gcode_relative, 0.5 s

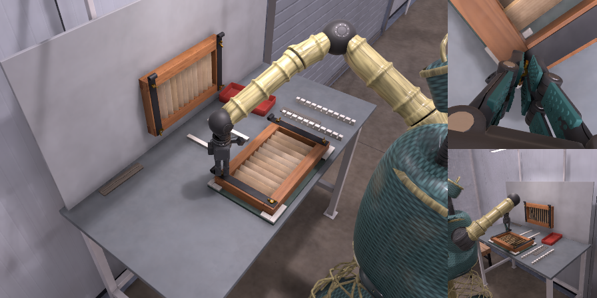R 646 248 74, 0 -1 -100, -77 64 0, 10. Base. Camera -108 895 1127, 55 -48 -69, -66 -75 0

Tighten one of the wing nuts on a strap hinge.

G91 G1 X-0.6 Y-0.4 Z5.3 A0.1 B0.0 C44.5 S9.9
